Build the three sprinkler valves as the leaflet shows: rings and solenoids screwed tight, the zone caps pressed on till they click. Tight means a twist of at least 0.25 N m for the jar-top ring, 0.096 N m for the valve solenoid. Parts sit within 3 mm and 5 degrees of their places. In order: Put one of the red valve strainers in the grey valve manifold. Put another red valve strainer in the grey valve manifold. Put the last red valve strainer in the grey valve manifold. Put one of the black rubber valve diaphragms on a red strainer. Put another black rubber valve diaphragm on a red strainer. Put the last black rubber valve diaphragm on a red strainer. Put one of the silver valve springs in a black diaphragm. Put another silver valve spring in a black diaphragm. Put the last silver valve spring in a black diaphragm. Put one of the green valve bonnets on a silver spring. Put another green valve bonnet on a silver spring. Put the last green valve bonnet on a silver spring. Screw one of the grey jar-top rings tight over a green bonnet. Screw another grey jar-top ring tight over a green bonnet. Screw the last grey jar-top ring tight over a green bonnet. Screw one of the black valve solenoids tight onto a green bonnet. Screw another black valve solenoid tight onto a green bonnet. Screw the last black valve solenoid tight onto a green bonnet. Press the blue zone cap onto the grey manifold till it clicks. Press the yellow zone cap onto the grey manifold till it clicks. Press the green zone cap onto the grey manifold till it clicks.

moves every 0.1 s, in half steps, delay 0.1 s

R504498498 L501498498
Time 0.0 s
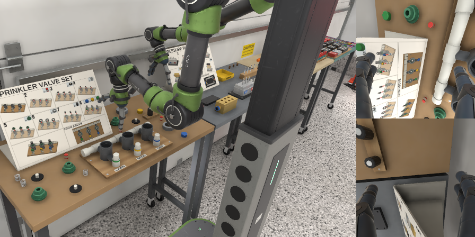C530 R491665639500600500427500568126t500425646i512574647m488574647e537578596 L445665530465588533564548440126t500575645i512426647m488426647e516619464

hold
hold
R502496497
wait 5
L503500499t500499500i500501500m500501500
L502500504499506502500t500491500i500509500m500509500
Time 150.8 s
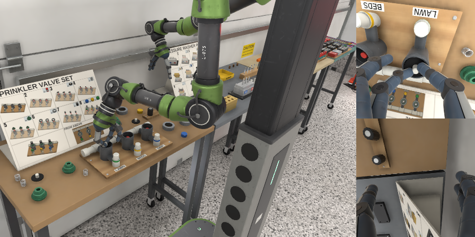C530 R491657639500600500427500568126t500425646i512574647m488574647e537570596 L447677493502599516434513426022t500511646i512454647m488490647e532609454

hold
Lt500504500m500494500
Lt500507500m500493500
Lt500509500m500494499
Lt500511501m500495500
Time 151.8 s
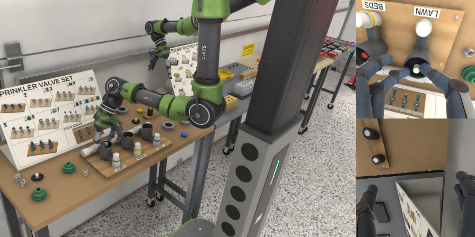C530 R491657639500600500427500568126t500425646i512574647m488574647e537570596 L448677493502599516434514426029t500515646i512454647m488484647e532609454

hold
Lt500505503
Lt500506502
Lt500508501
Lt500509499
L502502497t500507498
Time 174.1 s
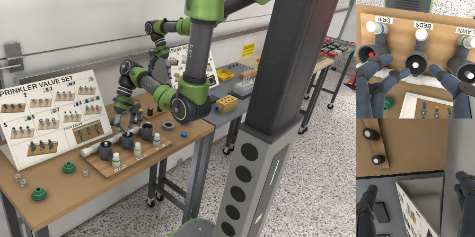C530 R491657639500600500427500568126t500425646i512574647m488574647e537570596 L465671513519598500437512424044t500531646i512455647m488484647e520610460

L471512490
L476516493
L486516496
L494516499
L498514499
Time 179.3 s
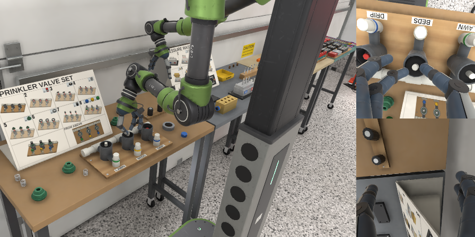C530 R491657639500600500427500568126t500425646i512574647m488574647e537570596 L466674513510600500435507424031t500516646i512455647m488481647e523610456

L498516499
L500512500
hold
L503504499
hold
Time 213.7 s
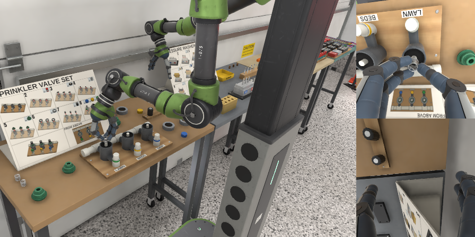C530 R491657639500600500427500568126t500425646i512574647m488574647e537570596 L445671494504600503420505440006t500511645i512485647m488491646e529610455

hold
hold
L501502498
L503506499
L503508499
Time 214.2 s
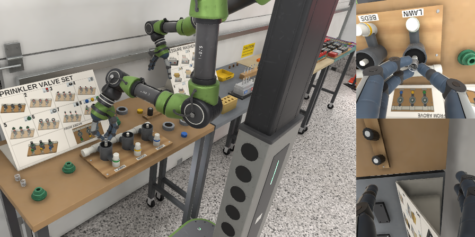C530 R491657639500600500427500568126t500425646i512574647m488574647e537570596 L445671494504600503420505440006t500511645i512486646m488491646e529610455

L503506499
L501504498
hold
hold
hold
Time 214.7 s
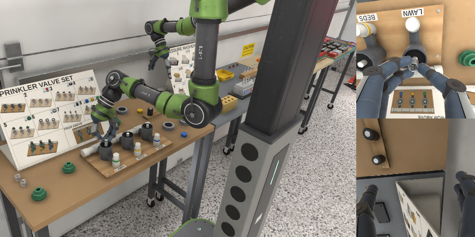C530 R491657639500600500427500568126t500425646i512574647m488574647e537570596 L445673494504600503420505440006t500511645i512486646m488491646e529610455

L501502498
L501504498
L503504499
L503504499
L503504499
L501506498
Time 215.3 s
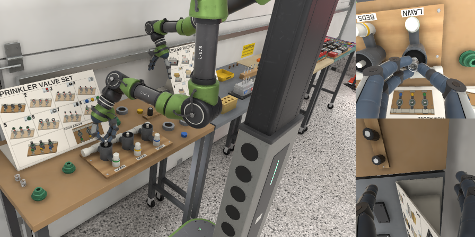C530 R491657639500600500427500568126t500425646i512574647m488574647e537570596 L445673494504600503420505440006t500511645i512486646m488491646e529610455

L500506500
L500506500
L500504500
L501504498
hold
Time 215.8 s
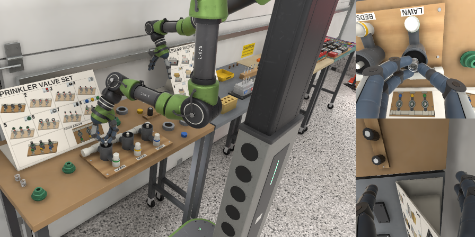C530 R491657639500600500427500568126t500425646i512574647m488574647e537570596 L445675494504600503420505440006t500511645i512486646m488491646e529610455

hold
hold
Lt500497499i500505499
Lt500499500i500502500m500501500
Lt500501500i500499500m500499500
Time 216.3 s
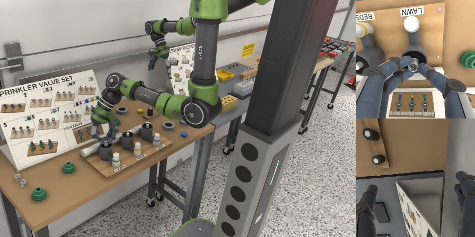C530 R491657639500600500427500568126t500425646i512574647m488574647e537570596 L445675494504600503420505440006t500511645i512486646m488491646e529610455

Lt500502500i500498500m500498500
Lt500503500i500497500m500496500
Lt500504500i500496500m500495500
Lt500511500i500490500m500487500
Li500493500m500489500
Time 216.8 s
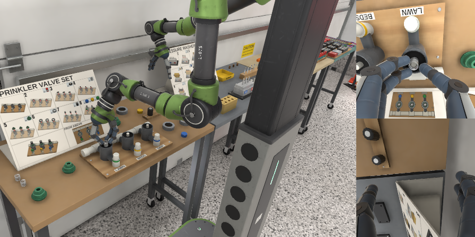C530 R491657639500600500427500568126t500425646i512574647m488574647e537570596 L445675494504600503420505440015t500516645i512481647m488486646e529610455

Li500497500
Lt500503500
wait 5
L501496498
L501492498
L501486498
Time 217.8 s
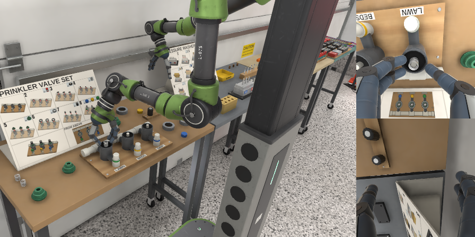C530 R491657639500600500427500568126t500425646i512574647m488574647e537570596 L445675494504600503420505440031t500525645i512477647m488477647e529610455

L503480499
L503474499
L503474499
L501476498
L501482498
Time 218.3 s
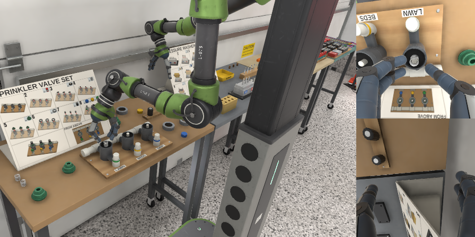C530 R491657639500600500427500568126t500425646i512574647m488574647e537570596 L445671494504600503420505440031t500525645i512477647m488477647e529610455

L501488498
hold
hold
hold
L491498492
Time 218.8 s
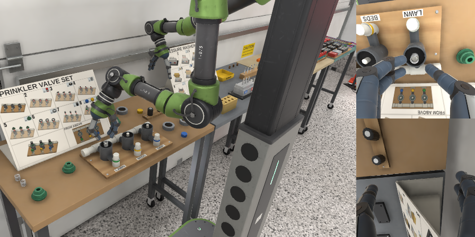C530 R491657639500600500427500568126t500425646i512574647m488574647e537570596 L445669494504600503420505440031t500525645i512477647m488477647e529610455

L479498484498498499500
L463498472
L451498460
L437500450
L426502444
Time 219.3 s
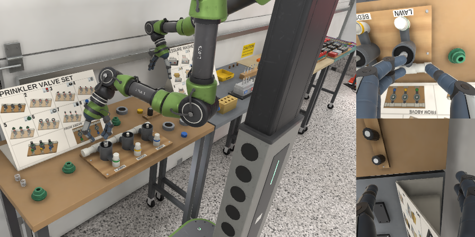C530 R491657639500600500427500568126t500425646i512574647m488574647e537570596 L437669489505600503421505440031t500525645i512477647m488476647e526610458

L417510436
L412514433
L411518430
L411518430
L411518430
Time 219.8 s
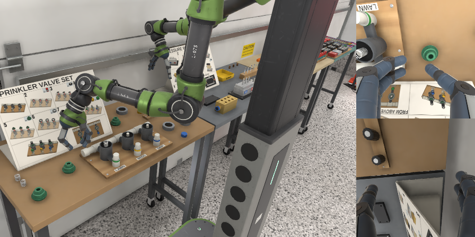C530 R491657639500600500427500568126t500425646i512574647m488574647e537570596 L421672477505600503421506440031t500525645i512477647m488476647e517610462

L410518432
L410518432
L410520432
L412522433
L415522435
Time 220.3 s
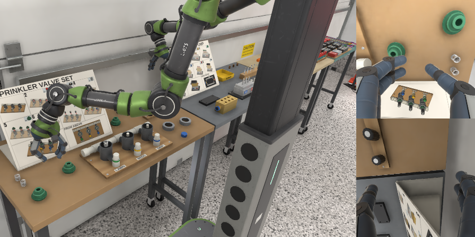C530 R491657639500600500427500568126t500425646i512574647m488574647e537571596 L402676463505600503421506440031t500525645i512477647m488476647e501609464

L424526443
L435528449
L446532457
L455532465
L465530473
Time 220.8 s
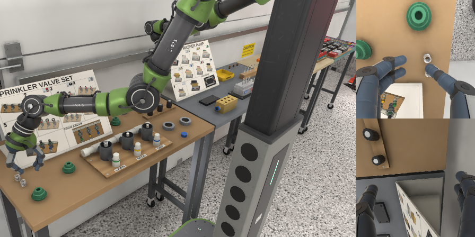C530 R491657639500600500427500568126t500425646i512574647m488574647e537571595 L387683452505600503421505440031t500525645i512477647m488476647e482603461

L473526480
L482516487
hold
hold
hold
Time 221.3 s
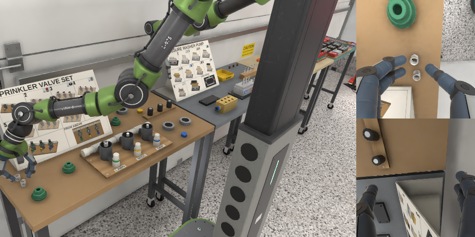C530 R491657639500600500427500568126t500425646i512574647m488574647e537571595 L382687449504600503421505440031t500525645i512477647m488476647e476600460

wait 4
L504498500
hold
hold
hold
L503504502
L502510504
L502518504
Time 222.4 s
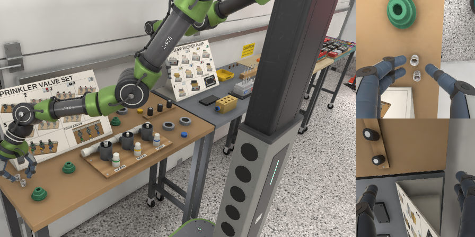C530 R491657639500600500427500568126t500425646i512574647m488574647e537571596 L383687449504600502421505440031t500525645i512477647m488476647e476600461

L502522504
L503522502
L504518500
L502514501
hold
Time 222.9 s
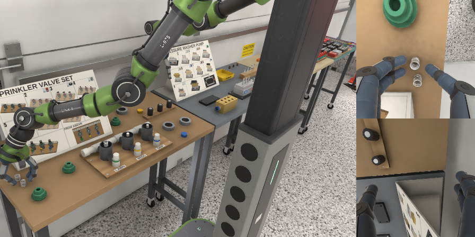C530 R491657639500600500427500568126t500425646i512574647m488574647e537571596 L383692450504600502421505439031t500525645i512477647m488476647e473599461

L504504500
L504500500
hold
hold
Lt500496500i500505500m500504500
Lt500495500m500505500
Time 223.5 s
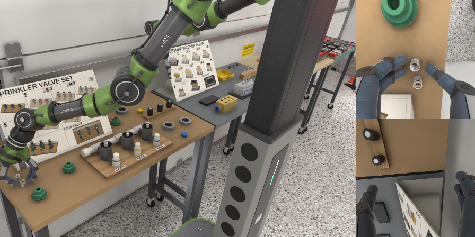C530 R491657639500600500427500568126t500425646i512574647m488574647e537571595 L383693450504600502421505440031t500525645i512477647m488477647e473598461

Lt500495500i500505500m500505500
Lt500495500i500505500m500505500
Lt500495500i500505500m500505500
Lt500495500i500505500m500505500
Lt500495500i500505500m500505500
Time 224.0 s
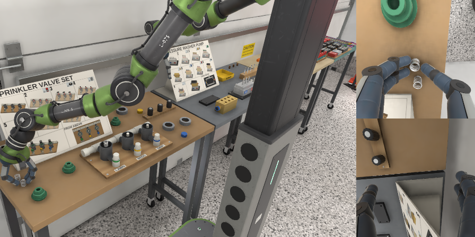C530 R491657639500600500427500568126t500425646i512574647m488574647e537571595 L383693450504600502421505439015t500517645i512485647m488484647e473598461

Lt500495500i500505500m500505500
Lt500497499i500503499m500502499
Lt500495498i500504498m500504498
Lt500494497i500505498m500504498
Li500505498m500505498
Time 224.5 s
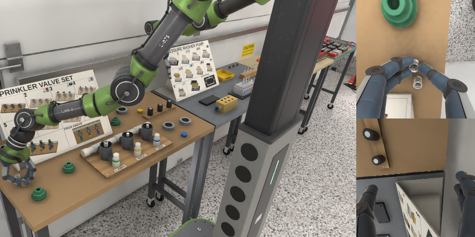C530 R491657639500600500427500568126t500425646i512574647m488574647e537571595 L383693450504600502421505439008t500513645i512489646m488488646e473598461

hold
Li500503499m500506498
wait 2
Lt500498499i500501499m500503499
Lt500499500i500501500m500499500
Lt500501500i500498500m500498500
